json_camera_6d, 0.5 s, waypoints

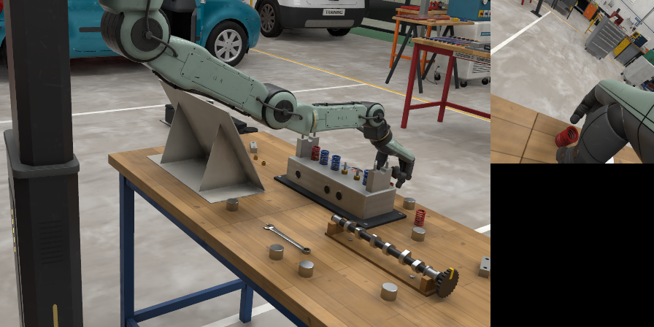R 442 62 1784, -7 93 35, 94 -6 34, 28, tips 20 23 149, 20 89 150, 8 52 89, -13 49 79. Base. Camera 1549, 7 -93 -35
{"arm": {"position": [0.442, 0.062, 1.784], "rotation": [-0.341, -0.351, 0.872, 0.938, -0.063, 0.342], "gripper": 0.028, "thumb": [0.020, 0.023, 0.149], "index": [0.020, 0.089, 0.150], "middle": [0.008, 0.052, 0.089], "ring": [-0.013, 0.049, 0.079]}, "base": [0.000, 0.000, 0.000]}

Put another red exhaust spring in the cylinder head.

{"arm": {"position": [0.443, 0.063, 1.782], "rotation": [-0.341, -0.351, 0.872, 0.938, -0.063, 0.341], "gripper": 0.021, "thumb": [0.020, 0.029, 0.149], "index": [0.020, 0.085, 0.150], "middle": [0.007, 0.052, 0.089], "ring": [-0.013, 0.048, 0.079]}, "base": [0.000, 0.000, 0.000]}
